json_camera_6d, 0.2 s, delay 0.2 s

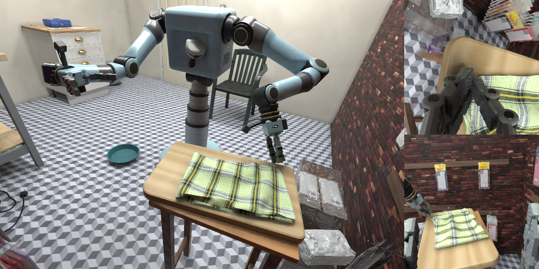R -303 -152 560, 87 24 -42, -49 45 -75, 104. L 267 91 666, 21 98 3, -5 4 -100, 0. Camera 1174, 7 -84 -54
{"right": {"position": [-0.303, -0.152, 0.560], "rotation": [-0.009, -0.862, -0.507, -0.488, 0.446, -0.750], "gripper": 0.104}, "left": {"position": [0.267, 0.091, 0.666], "rotation": [0.976, -0.209, -0.055, -0.047, 0.042, -0.998], "gripper": 0.000}}

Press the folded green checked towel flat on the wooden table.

{"right": {"position": [-0.303, -0.152, 0.560], "rotation": [-0.009, -0.862, -0.507, -0.488, 0.446, -0.750], "gripper": 0.104}, "left": {"position": [0.266, 0.100, 0.665], "rotation": [0.976, -0.209, -0.055, -0.048, 0.043, -0.998], "gripper": 0.000}}
